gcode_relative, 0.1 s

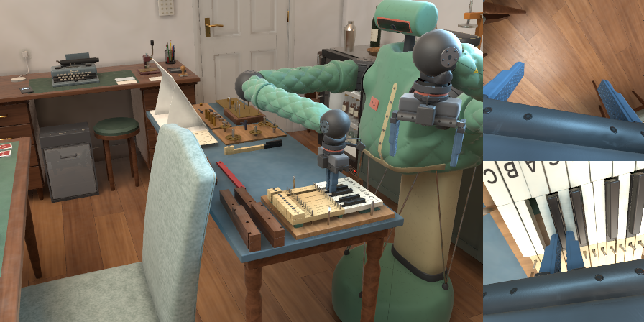R 543 315 880, 0 0 -100, 0 100 0, 9. L 597 752 1165, 0 0 -100, -64 77 0, 110. Camera 1269 1499 1557, -31 -86 -39, -94 35 -2

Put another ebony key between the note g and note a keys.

T1 G91 G1 X-0.4 Y-0.1 Z-0.4 A-0.1 B0.1 C-0.1 S23.3
